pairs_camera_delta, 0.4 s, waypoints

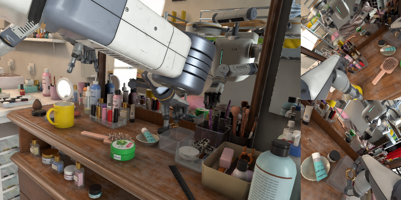R 79 94 703, 10 97 23, 56 -25 79, 22, tips 17 22 106, 17 72 108, 6 45 64, -10 43 57, -22 41 52. L -242 -111 742, -8 97 22, -59 13 -80, 72, tips 15 12 123, 15 -106 124, 6 -43 74, -10 -40 66, -21 -39 59. Camera 325, 8 -97 -22

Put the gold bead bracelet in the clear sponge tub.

R: position x=+18 y=+10 z=+33 rotation rx=+0.4 ry=+0.1 rz=-1.2 grip=-15 thumb thumb_x=+0 thumb_y=+2 thumb_z=+0 index index_x=+1 index_y=-4 index_z=-1 middle middle_x=+0 middle_y=+0 middle_z=+0 ring ring_x=+0 ring_y=+0 ring_z=+0 little little_x=+0 little_y=+0 little_z=+0 | L: position x=+0 y=+0 z=+0 rotation rx=+0.0 ry=+0.0 rz=-0.1 grip=-1 thumb thumb_x=+0 thumb_y=+0 thumb_z=+0 index index_x=+0 index_y=+0 index_z=+0 middle middle_x=+0 middle_y=+0 middle_z=+0 ring ring_x=+0 ring_y=+0 ring_z=+0 little little_x=+0 little_y=+0 little_z=+0
